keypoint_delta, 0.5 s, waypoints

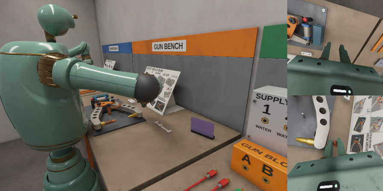R -15 340 893, -15 77 63, 56 -46 69, 15. L -448 198 1250, 0 100 0, -48 0 87, 28. Base. Camera 1287, -2 30 95, 100 6 0

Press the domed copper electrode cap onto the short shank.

R405484487591521465551535452 L500500500
